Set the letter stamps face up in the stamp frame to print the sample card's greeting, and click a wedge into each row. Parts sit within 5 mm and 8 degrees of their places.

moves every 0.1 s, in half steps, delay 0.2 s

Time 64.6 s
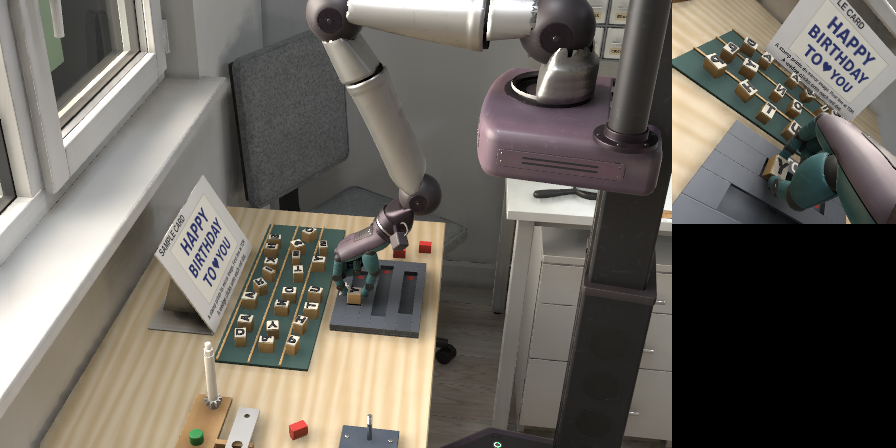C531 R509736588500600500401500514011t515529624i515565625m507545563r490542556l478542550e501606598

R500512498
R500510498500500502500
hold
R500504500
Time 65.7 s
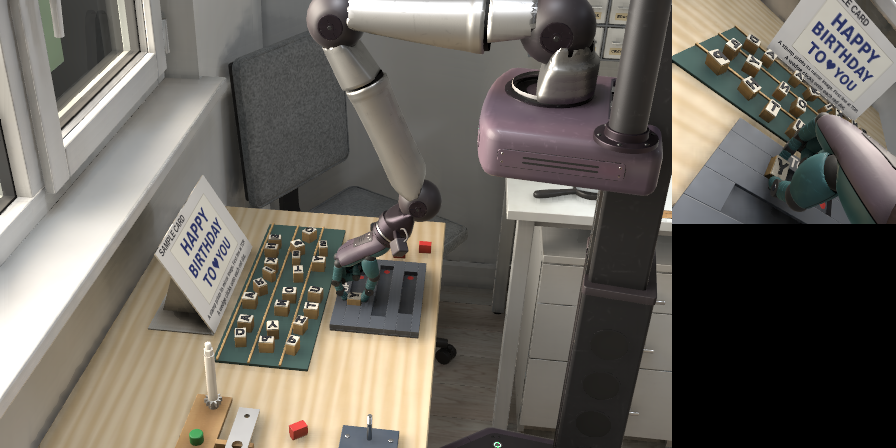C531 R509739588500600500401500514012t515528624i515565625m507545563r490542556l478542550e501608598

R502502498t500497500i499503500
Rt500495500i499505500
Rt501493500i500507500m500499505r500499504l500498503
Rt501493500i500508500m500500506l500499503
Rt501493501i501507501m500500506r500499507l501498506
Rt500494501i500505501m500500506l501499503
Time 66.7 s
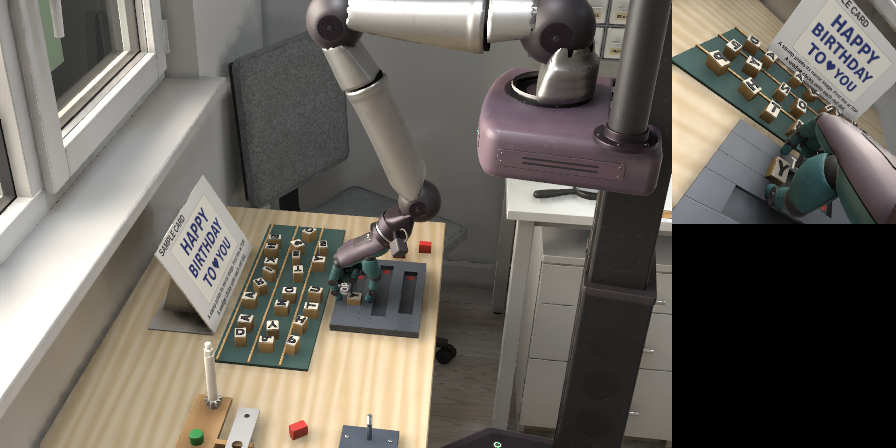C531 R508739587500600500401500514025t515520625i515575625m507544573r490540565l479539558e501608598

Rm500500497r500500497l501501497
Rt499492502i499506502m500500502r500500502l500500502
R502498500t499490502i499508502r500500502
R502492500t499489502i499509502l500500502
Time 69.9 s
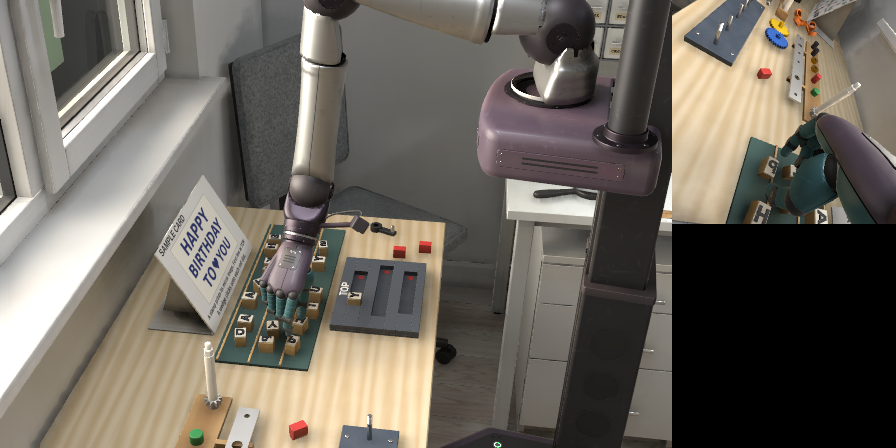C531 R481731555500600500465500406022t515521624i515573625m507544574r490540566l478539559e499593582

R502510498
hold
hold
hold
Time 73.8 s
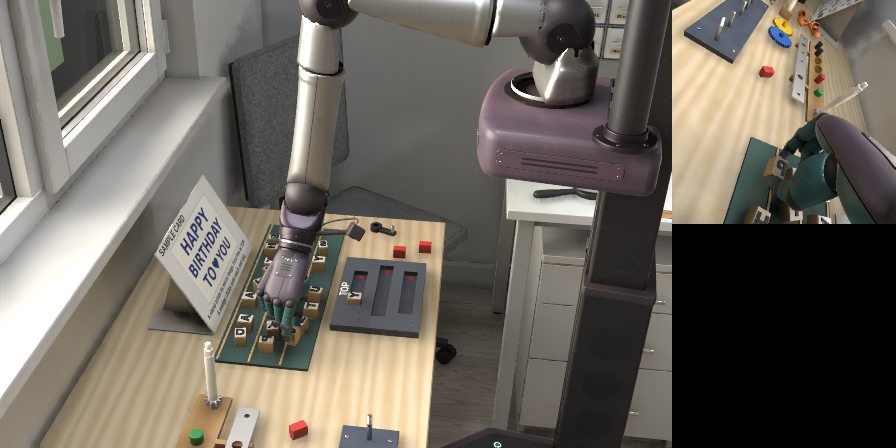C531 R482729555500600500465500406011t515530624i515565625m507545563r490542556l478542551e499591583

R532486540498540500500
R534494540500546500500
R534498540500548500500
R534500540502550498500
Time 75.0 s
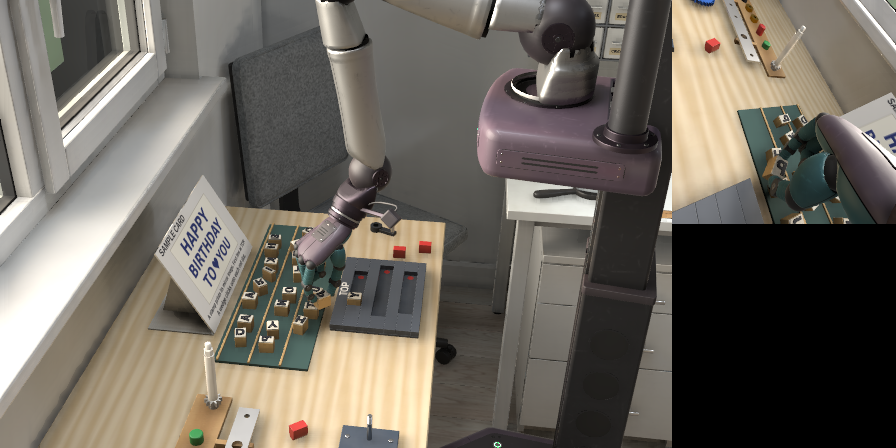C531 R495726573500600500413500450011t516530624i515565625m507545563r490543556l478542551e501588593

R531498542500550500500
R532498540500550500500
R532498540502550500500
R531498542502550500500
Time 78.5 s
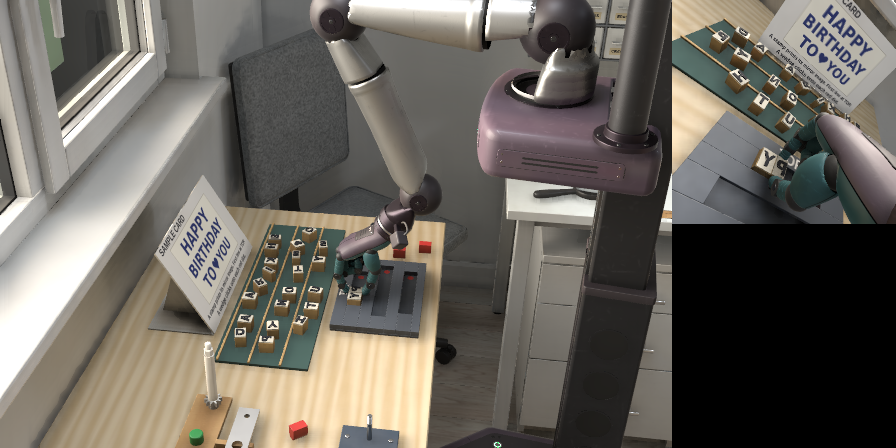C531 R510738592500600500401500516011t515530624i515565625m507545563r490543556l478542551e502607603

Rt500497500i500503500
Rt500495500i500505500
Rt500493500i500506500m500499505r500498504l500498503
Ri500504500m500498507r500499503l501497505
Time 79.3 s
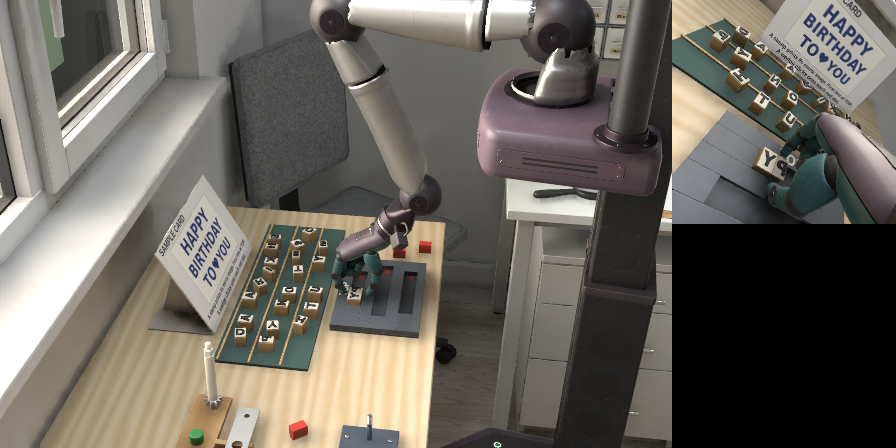C531 R510738592500600500401500516022t515521624i515573625m506543572r490541562l479539556e502608603

Rm500500502r500500502
hold
Rr500499501
Rr500499501
R502498500
R502490500r500500501
R502480500r500500501
R502466500
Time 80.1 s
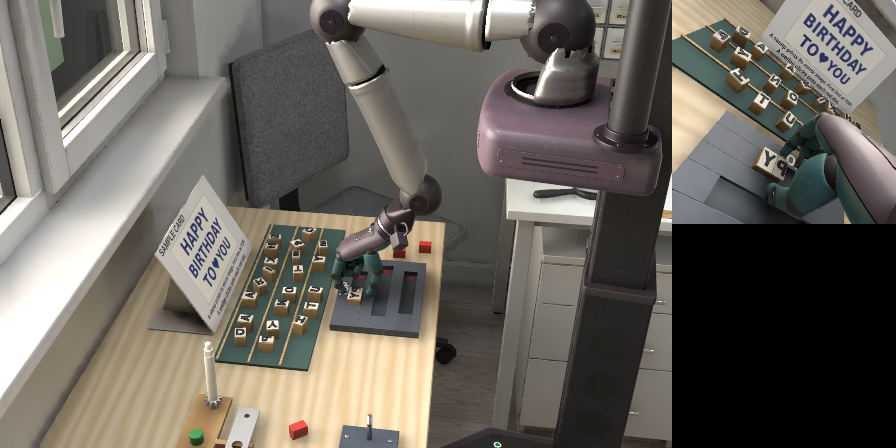C531 R510738592500600500401500516022t515521624i515573625m506543574r490540565l478539559e502607603

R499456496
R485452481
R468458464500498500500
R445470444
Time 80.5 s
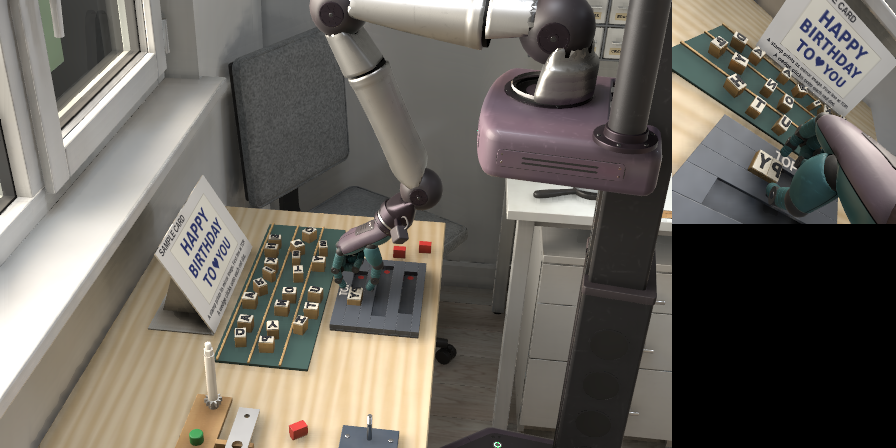C531 R509733592500600500401500516022t515521624i515573625m506543574r490540566l478539559e502601603

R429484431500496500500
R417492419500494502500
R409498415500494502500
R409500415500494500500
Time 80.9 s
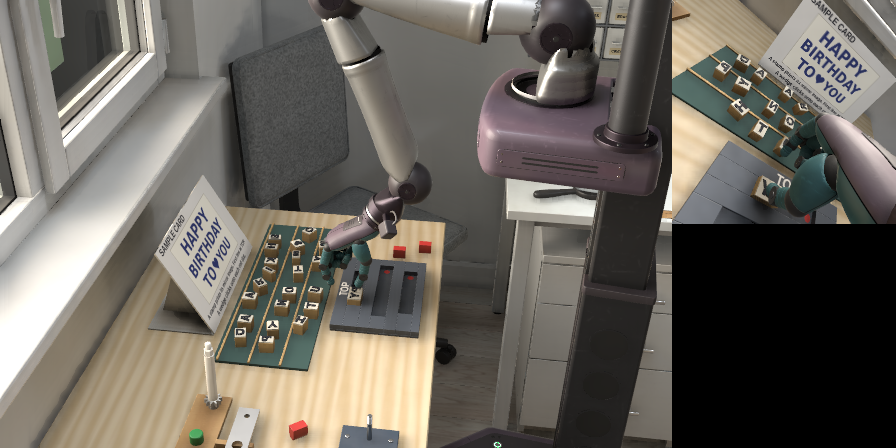C531 R501729583500600500401500515022t515521624i515573625m506543574r490540566l478539559e500595594

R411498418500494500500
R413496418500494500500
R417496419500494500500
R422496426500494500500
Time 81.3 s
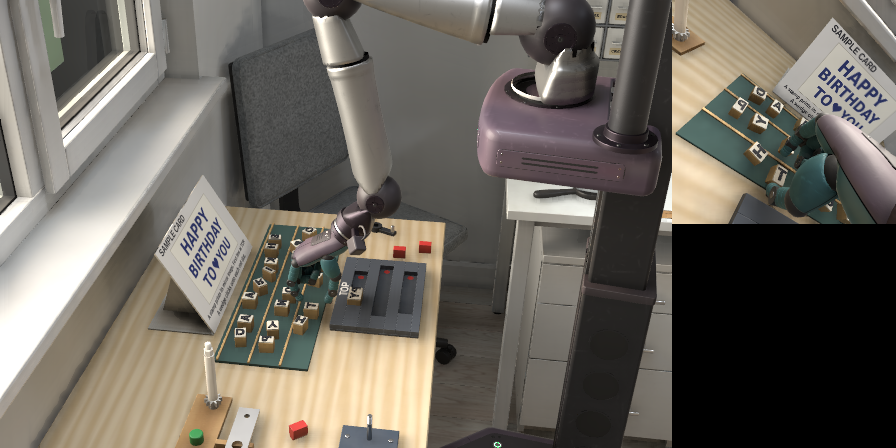C531 R486729570500600500401500511022t515521624i515573625m506543574r490540566l478539559e499592583

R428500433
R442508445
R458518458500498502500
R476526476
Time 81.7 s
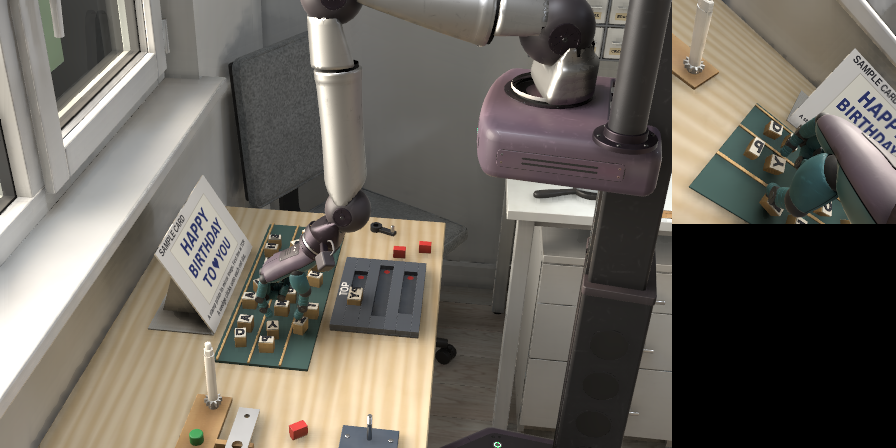C531 R474729559501600500400501509022t515521624i515573625m506543574r490540566l478539559e499591573

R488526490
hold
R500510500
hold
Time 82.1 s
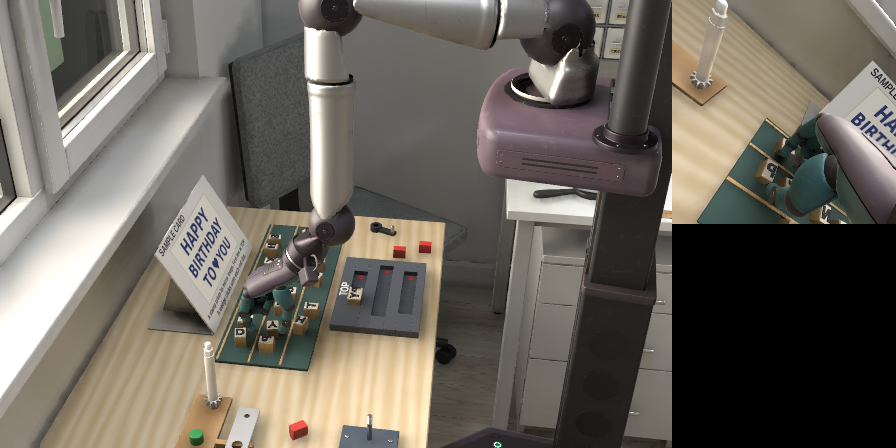C531 R469733554500600500400500508022t515521624i515573625m506543574r490540566l478539559e499595571

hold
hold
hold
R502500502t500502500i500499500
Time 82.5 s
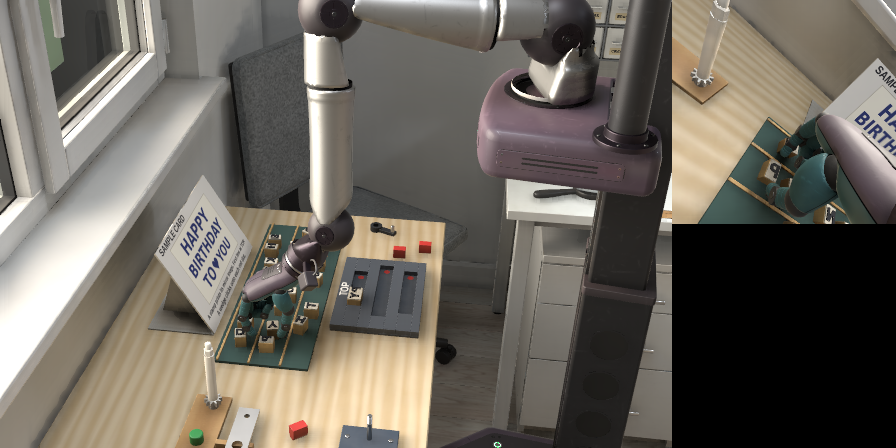C531 R469734554500600500400500508022t515521624i515573625m506543574r490540566l478539559e499596571

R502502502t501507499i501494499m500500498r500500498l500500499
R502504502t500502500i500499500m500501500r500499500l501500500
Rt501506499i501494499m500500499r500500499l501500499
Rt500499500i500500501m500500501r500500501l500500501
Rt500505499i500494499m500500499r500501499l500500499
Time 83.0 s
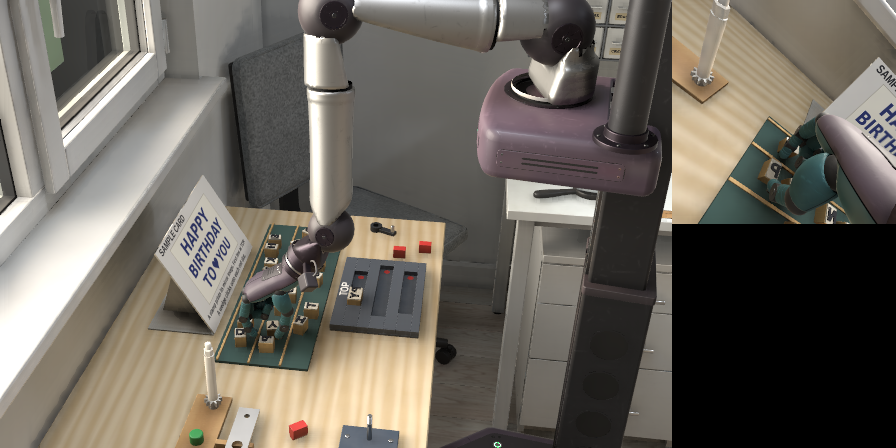C531 R469735554500600500400500508017t515525624i516570625m506543573r490540565l479539559e499597571

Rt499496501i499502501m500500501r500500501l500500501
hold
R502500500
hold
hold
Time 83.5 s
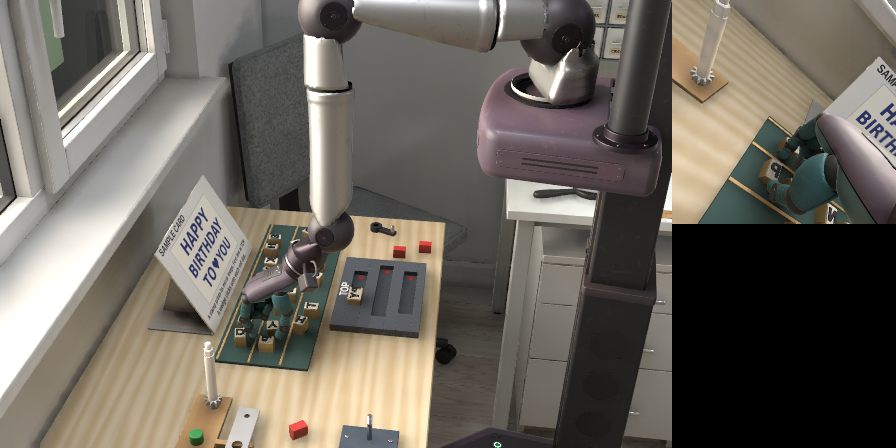C531 R469735554500600500400500508019t515523624i515570626m506543574r490540566l479539560e499597571

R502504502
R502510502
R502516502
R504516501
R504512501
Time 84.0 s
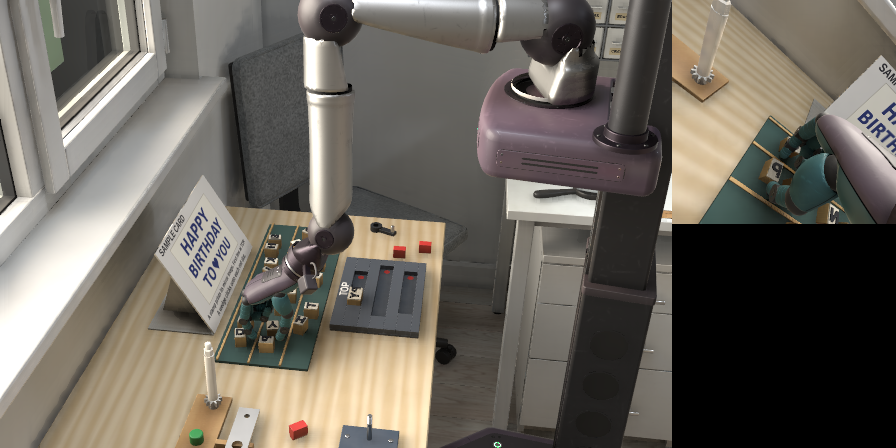C531 R469736554500600500400500508019t515523624i515570626m506543574r490540566l479539560e499598571

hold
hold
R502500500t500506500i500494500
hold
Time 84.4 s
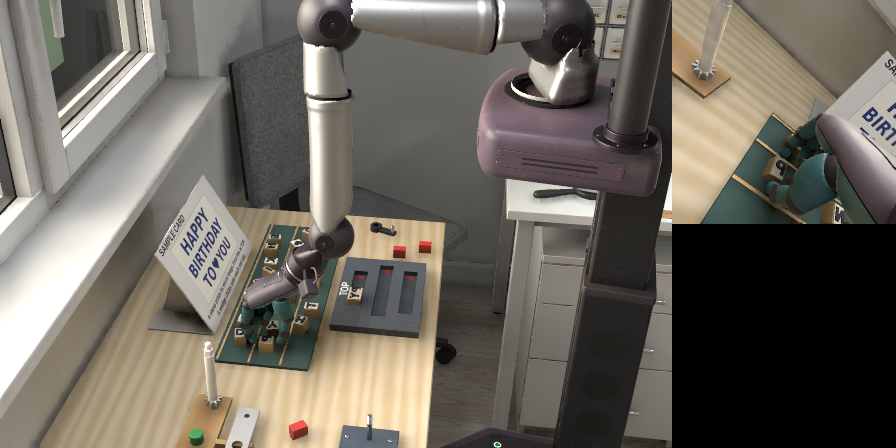C531 R469738554500600500400500508019t515523624i515570626m506543574r490540566l479539560e499600571

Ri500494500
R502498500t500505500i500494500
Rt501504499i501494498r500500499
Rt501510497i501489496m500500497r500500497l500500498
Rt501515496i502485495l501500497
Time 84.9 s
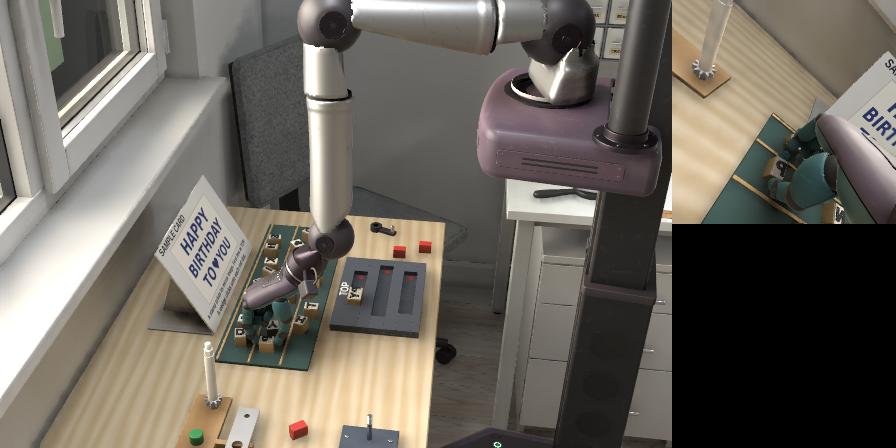C531 R469738554500600500400500508012t515528625i515565626m506543574r490540566l479539560e499600571

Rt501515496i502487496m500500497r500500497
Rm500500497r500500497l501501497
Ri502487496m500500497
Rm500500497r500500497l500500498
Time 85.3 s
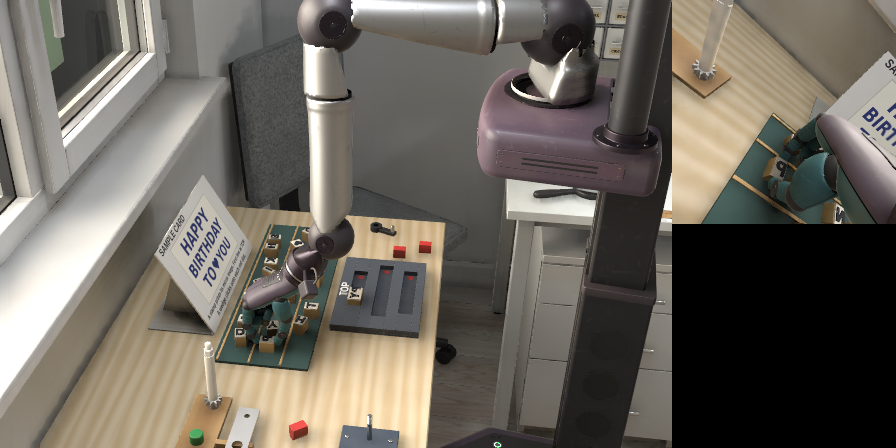C531 R469738554500600500400500508011t515528624i515564625m506543571r490540563l479539557e499600570

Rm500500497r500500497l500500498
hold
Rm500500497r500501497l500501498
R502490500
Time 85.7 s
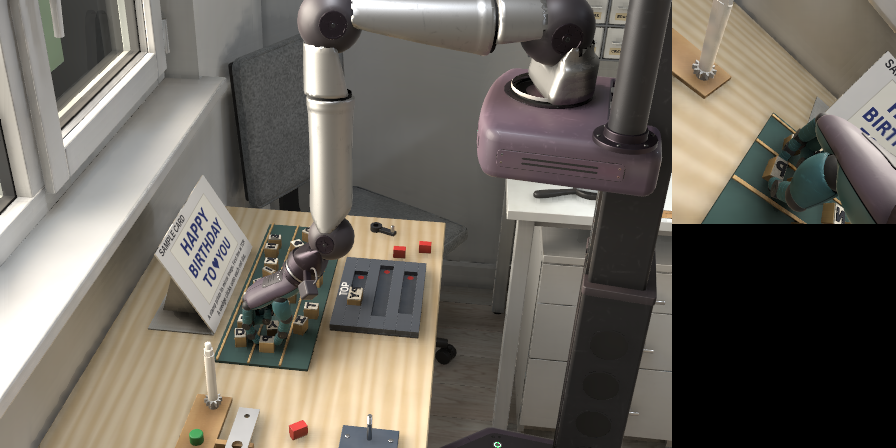C531 R469738554500600500400500508011t515528624i515564625m506543567r491540559l479540554e499600570

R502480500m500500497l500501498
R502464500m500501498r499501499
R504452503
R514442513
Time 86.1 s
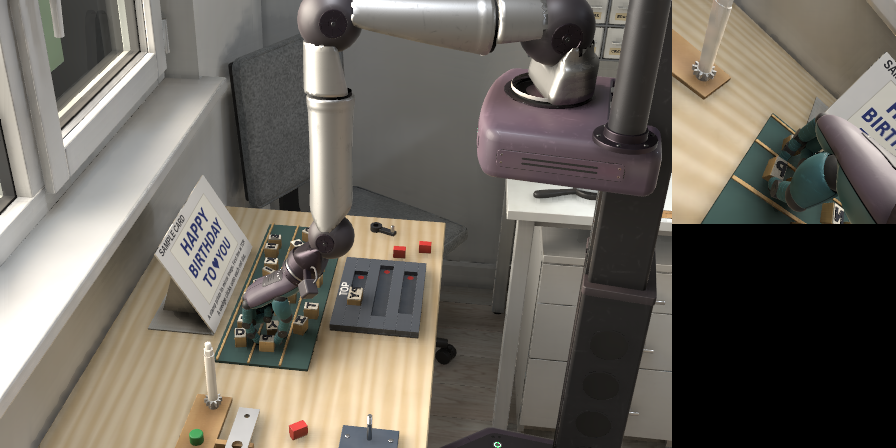C531 R469736554500600500400500508011t515528624i515564625m506544564r491541557l479541552e499598570

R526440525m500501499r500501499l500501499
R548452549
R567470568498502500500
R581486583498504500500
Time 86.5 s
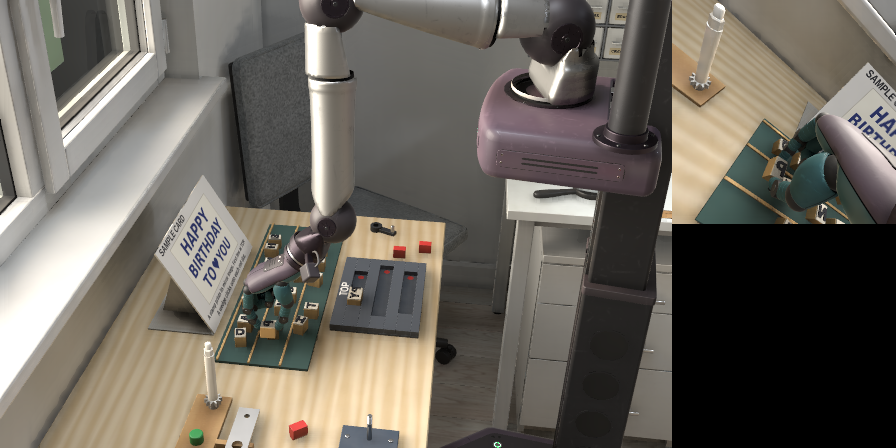C531 R471728556500600500400500508011t515528624i515564625m506545563r490542556l478541551e500589573

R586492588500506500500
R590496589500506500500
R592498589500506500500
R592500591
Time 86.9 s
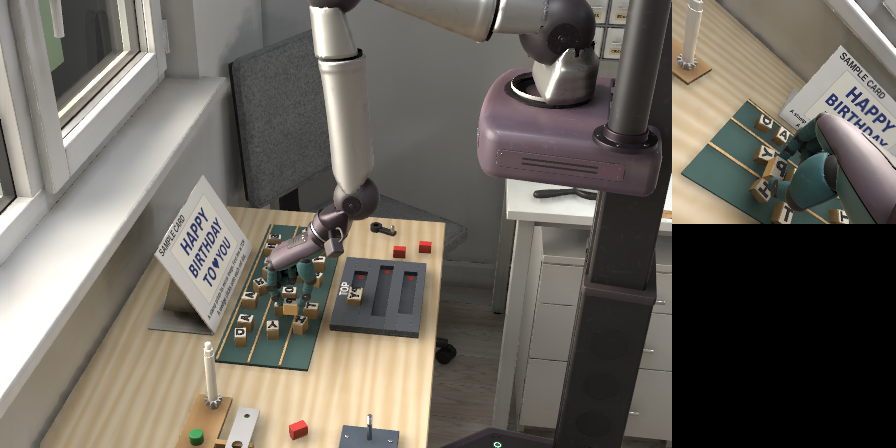C531 R483725569500600500401500510012t515528624i515564625m506545562r490542556l478542551e500588584

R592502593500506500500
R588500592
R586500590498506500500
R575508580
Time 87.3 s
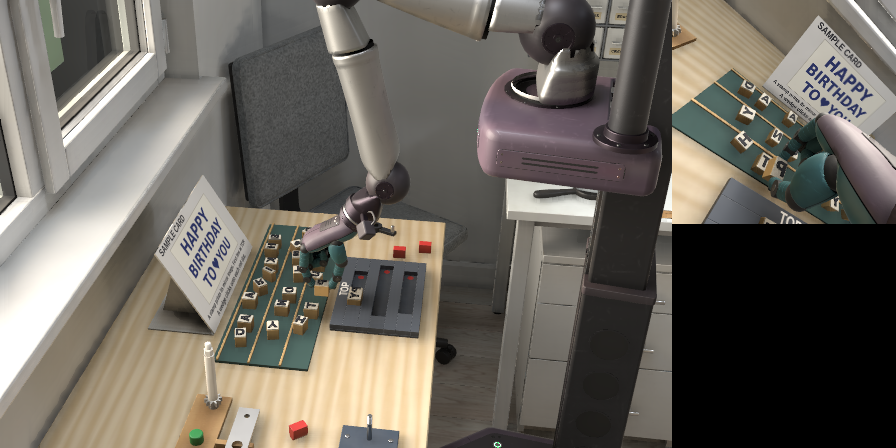C531 R499726585500600500401500513012t515528624i515564625m506545562r490542556l478542551e501591596

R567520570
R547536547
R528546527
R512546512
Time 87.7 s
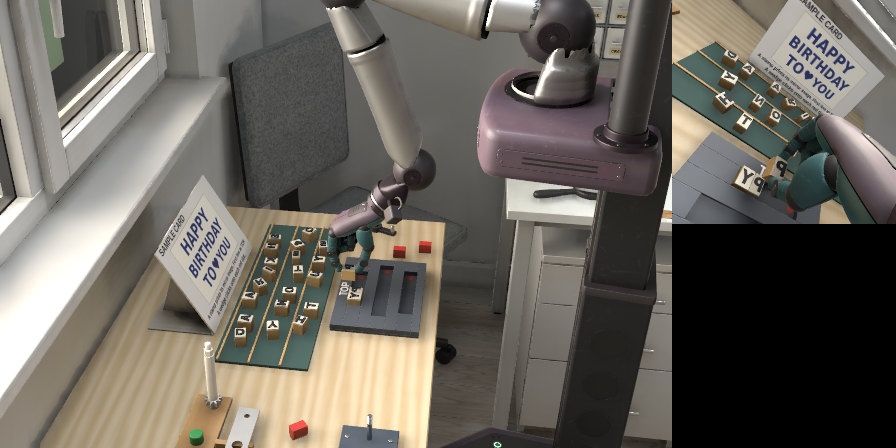C531 R509728596500600500401500515012t515528624i515564625m506545562r490542556l478542551e504597607

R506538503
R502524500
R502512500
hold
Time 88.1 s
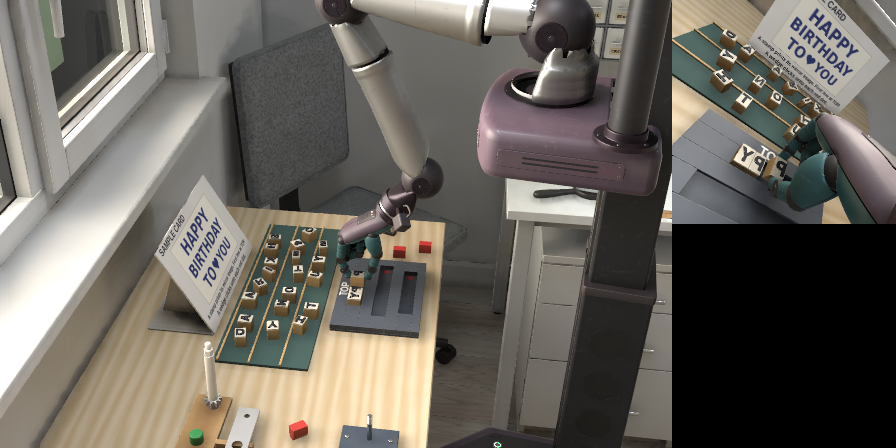C531 R510734598500600499401500515012t515528624i515564625m506545562r490542556l478542551e504604609

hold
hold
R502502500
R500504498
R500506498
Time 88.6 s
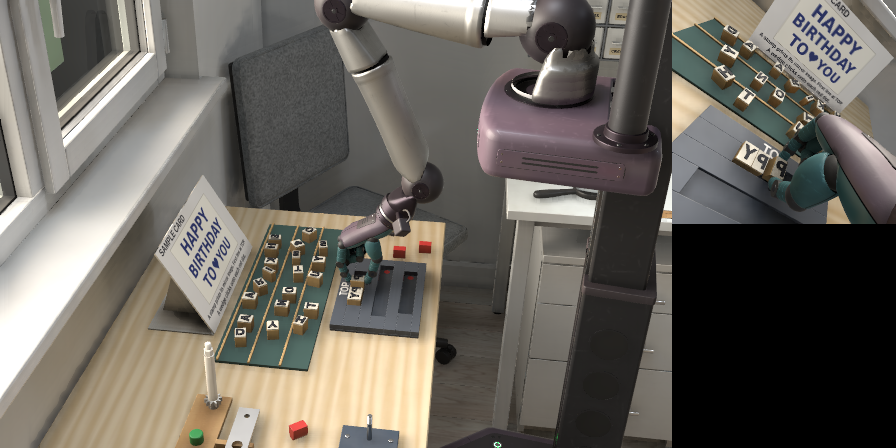C531 R510735598500600500401500515012t515528624i515564625m506545562r490542556l478542551e504604609

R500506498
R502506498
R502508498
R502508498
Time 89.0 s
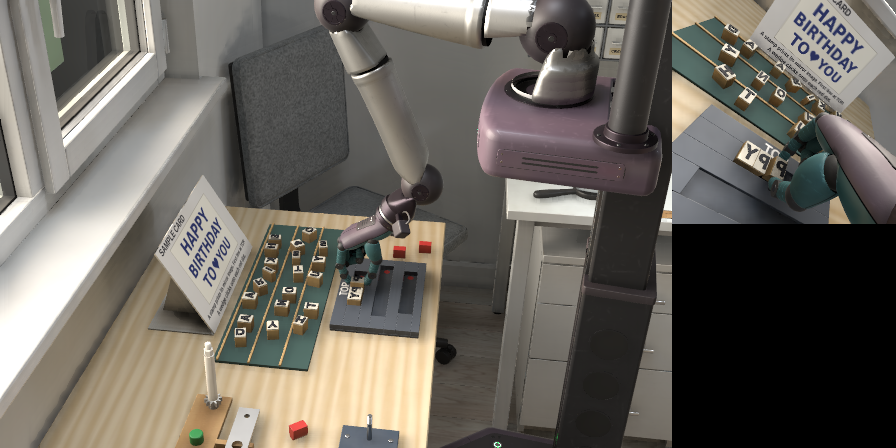C531 R510736598500600500401500515012t515528624i515564625m506545562r490542556l478542551e504605608

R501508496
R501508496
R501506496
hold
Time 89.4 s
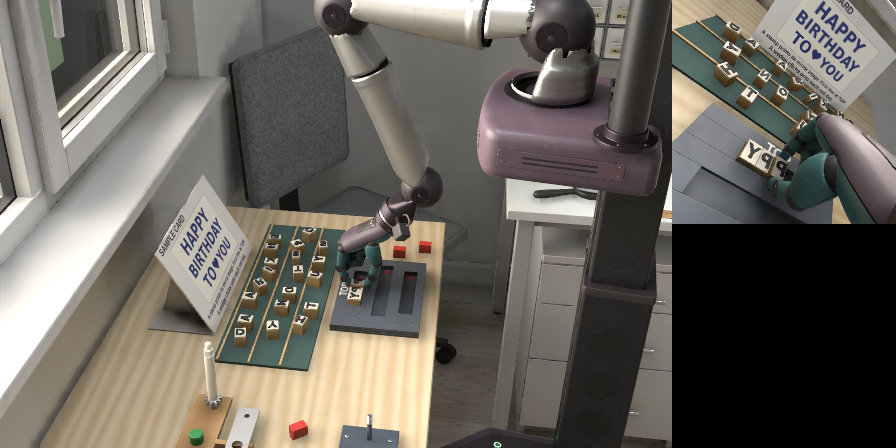C531 R510738597500600500401500515012t515528624i515564625m506545562r490542556l478542551e504607608

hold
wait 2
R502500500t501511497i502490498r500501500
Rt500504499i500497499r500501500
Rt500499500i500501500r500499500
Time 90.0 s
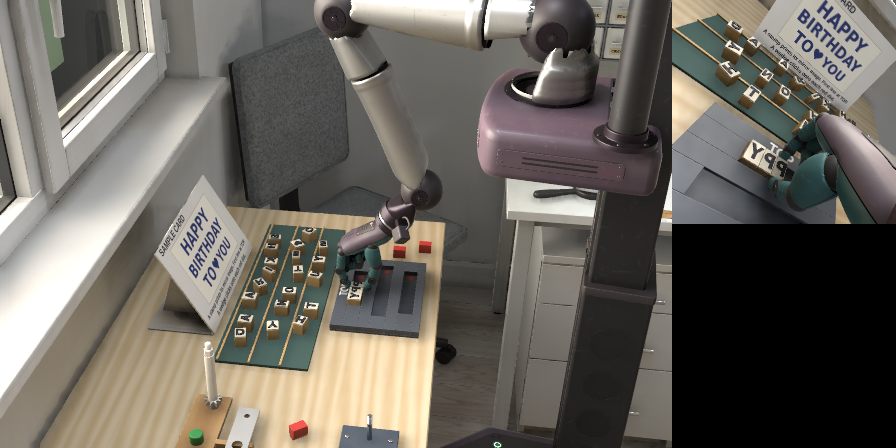C531 R510738597500600500401500515012t515528624i515564625m506545562r490542556l478542551e504607608

Rt500496500i500503500r500499500
Rt500495500i500504500
hold
Rm500499503r500499502l500499502
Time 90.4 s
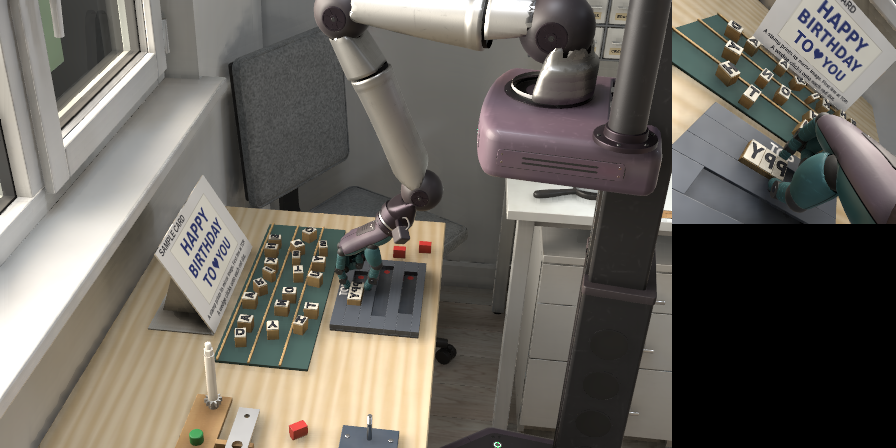C531 R510738597500600500401500515015t514526624i515567625m506545562r490542556l478542551e504608608

Ri500501500m500498507r500499506l500499503
Ri500501500m500499508l501498506
Rm500499507l500499504
Rm500500505r500500502
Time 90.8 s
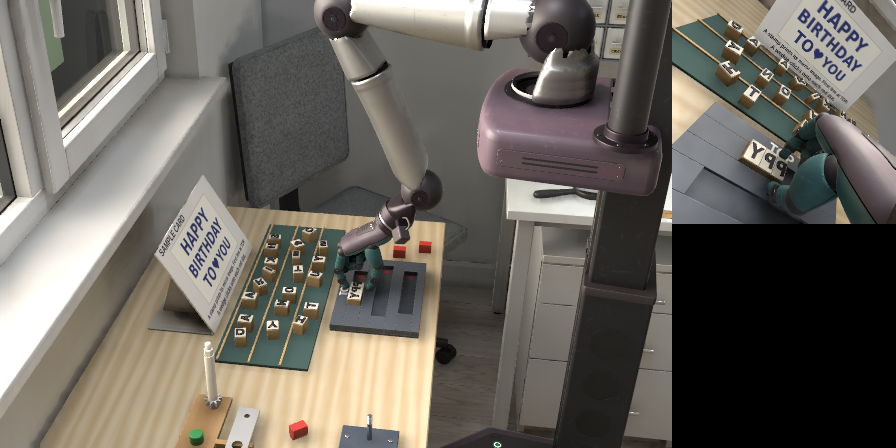C531 R510738597500600500401500515019t514523624i515570625m507543568r490541561l478540554e504608608

Rm500500502r500500502l500500502
Rm500500502
Rr500500502
Rr500500502l500500502
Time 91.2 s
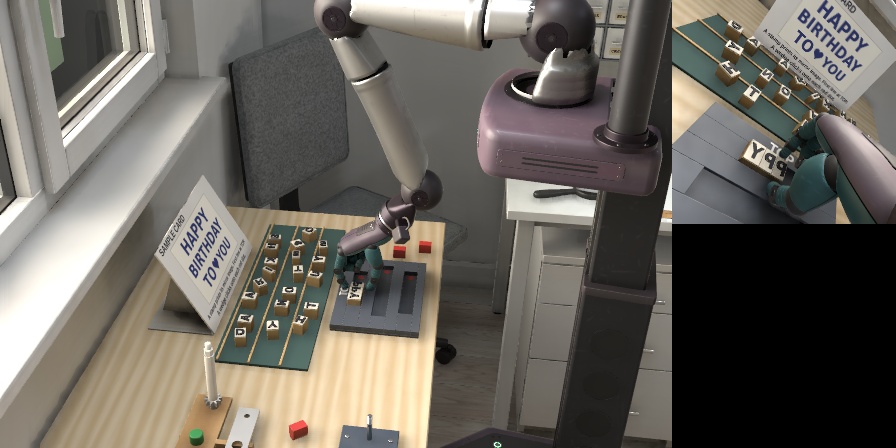C531 R510738597500600500401500515019t514523624i515570625m507543573r490541564l478540558e504608608

R502498500
R502492500r500500502
R502482500l501499501
R500470500
R498462498
R485456491
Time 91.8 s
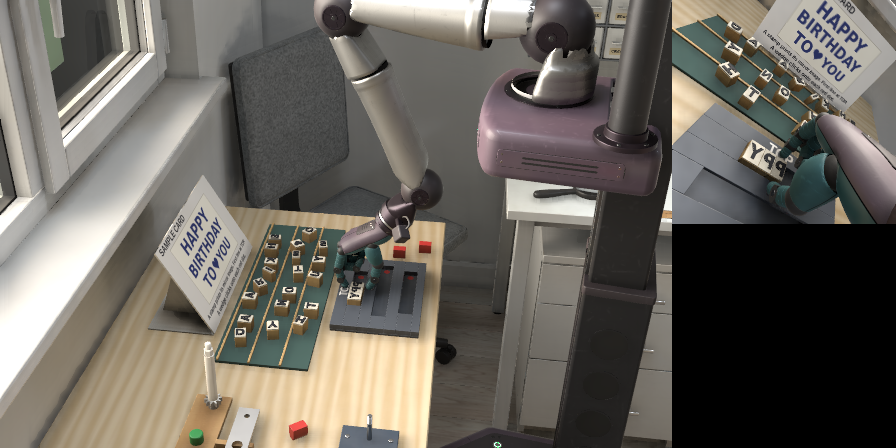C531 R510737597500600500401500515019t514523624i515570625m507543574r490541566l479539560e504605608

R471458483
R446468470
R428482461
R413490452
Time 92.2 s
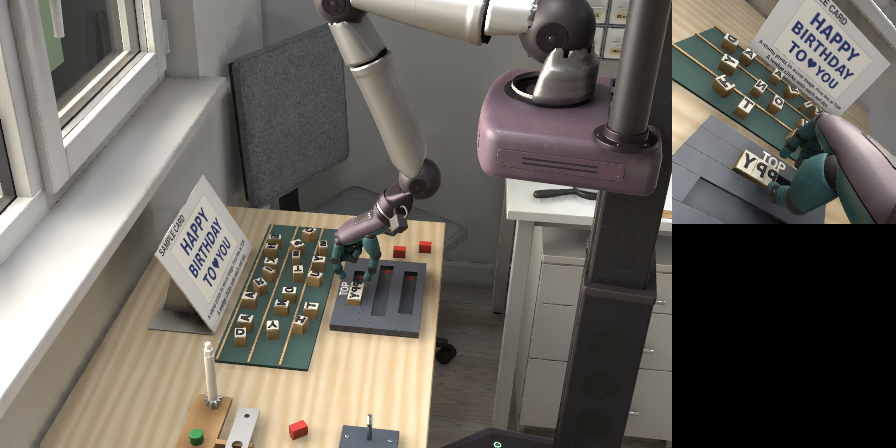C531 R507731595500600500401500515019t514523624i515570625m507543574r490541566l479539560e503598605

R404496447
R400498444
R398498446
R398496446500500500500
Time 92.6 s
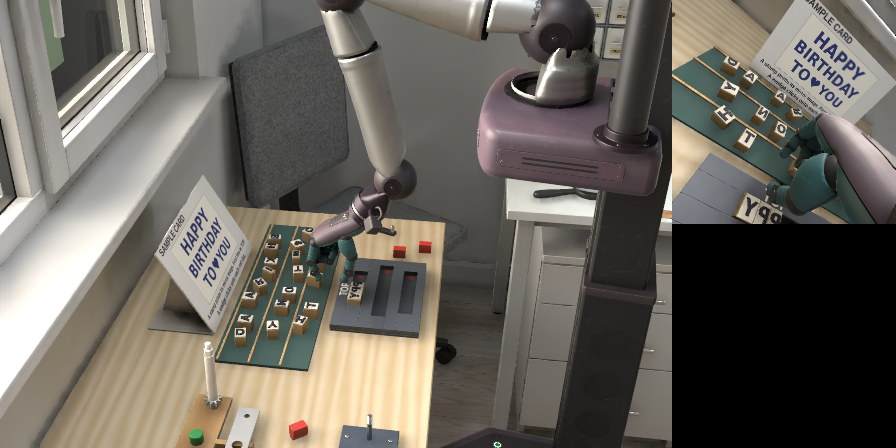C531 R494729588500600500401500515019t514523624i515570625m507543574r490541566l479539560e501593597

R400496446
R401496448
R405498449
R413498452
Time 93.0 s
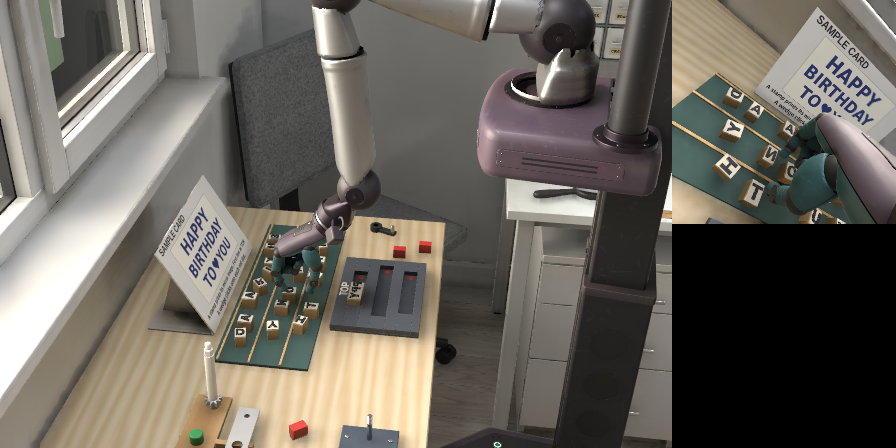C531 R476729578500600500401500515019t514523624i515570625m507543574r490541566l479539560e500590588

R420500458
R437508467
R455518476
R474524487
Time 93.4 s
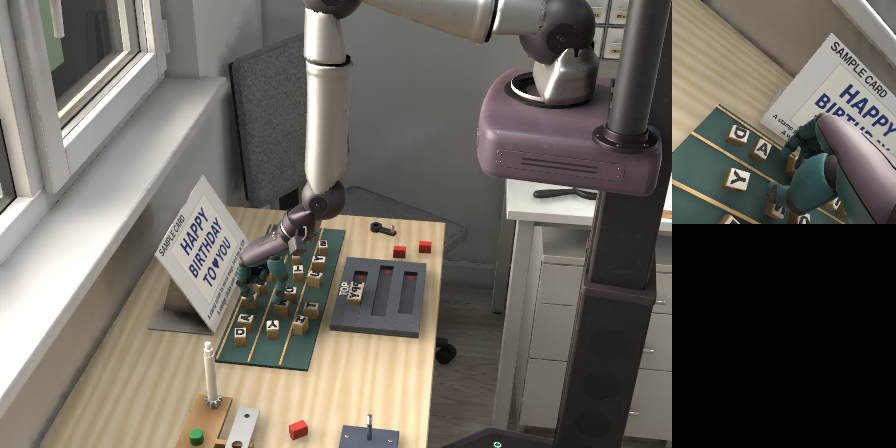C531 R463729572500600500401500515019t514523624i515570625m507543574r490541566l479539560e499591580

R487524494
hold
hold
hold
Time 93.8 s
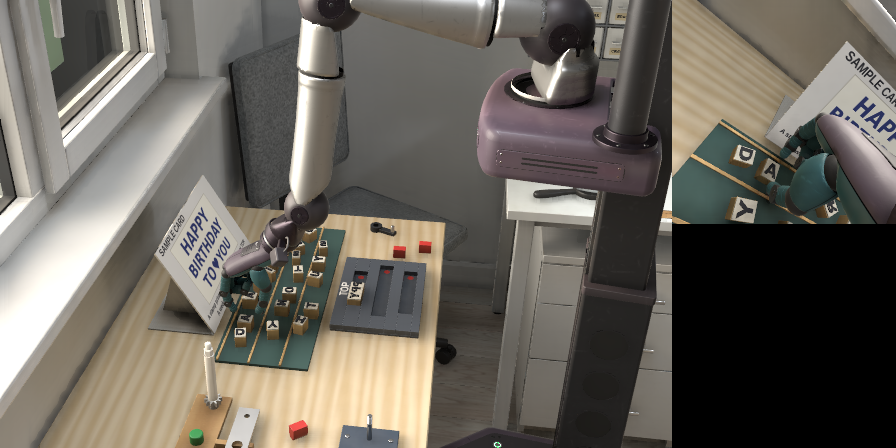C531 R459733569500600500401500515019t514523624i515570625m507543574r490541566l479539560e499595577

hold
hold
R504504503
R504510503
R504516503
